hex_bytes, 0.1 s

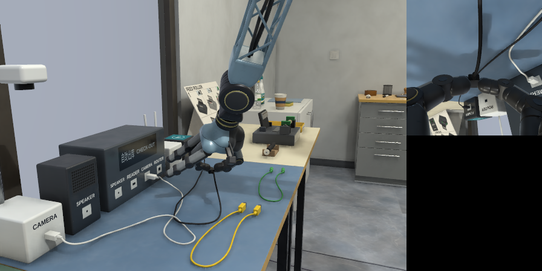R 19 301 950, -21 84 50, -97 -11 -21, 9, tips 0 -17 159, 30 124 158, 0 15 161, -30 115 165. Camera 382, 0 21 98, 100 1 0

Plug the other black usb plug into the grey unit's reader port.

80085980079B815753FFF800800800800800800800800800800800800
